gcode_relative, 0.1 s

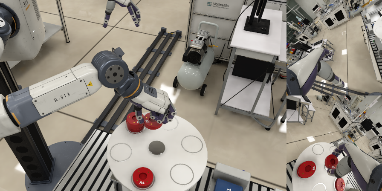R 522 -442 1200, 0 0 -100, 100 0 0, 50, tips 15 12 124, 24 77 125, 7 77 125, -11 42 56, -22 42 51. L 449 -52 1288, 0 0 -100, -100 0 0, 96, tips 15 12 123, 21 -106 124, 4 -106 125, -13 -107 122, -28 -104 102. Base. Camera 451 -916 1746, 6 72 -69, 100 -9 0

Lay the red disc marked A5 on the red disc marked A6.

T1 G91 G1 X-6.8 Y9.5 Z-0.6 A0.0 B0.0 C0.0 S34.8
